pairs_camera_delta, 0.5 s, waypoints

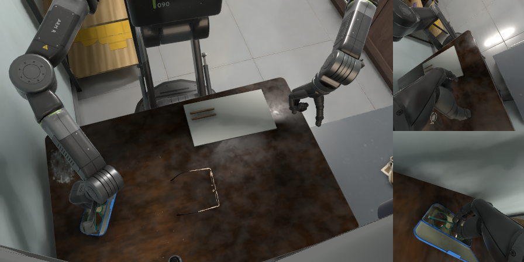R -305 217 964, 11 44 89, -98 -9 17, 2, tips 15 38 125, 24 55 126, 7 55 126, -10 40 66, -21 39 59. L 337 -46 998, 10 83 55, 54 42 -73, 54, tips 15 0 124, 15 -94 125, 6 -44 74, -10 -40 66, -21 -39 60. Base. Camera 1019, 1 -45 -89

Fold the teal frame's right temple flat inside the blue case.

R: position x=+0 y=+3 z=+6 grip=-2 thumb thumb_x=+2 thumb_y=+17 thumb_z=-6 index index_x=-2 index_y=-8 index_z=-3 middle middle_x=-1 middle_y=-8 middle_z=-4 ring ring_x=+0 ring_y=+1 ring_z=-2 little little_x=+0 little_y=+0 little_z=-2 | L: position x=+0 y=+0 z=+0 rotation rx=+0.0 ry=+0.1 rz=+0.0 grip=+1 thumb thumb_x=-1 thumb_y=-1 thumb_z=+0 index index_x=+0 index_y=+0 index_z=+0 middle middle_x=+0 middle_y=+0 middle_z=+0 ring ring_x=+0 ring_y=+0 ring_z=+0 little little_x=+0 little_y=+0 little_z=+0 | base forward=+0 left=+0 turn_left=+0.0
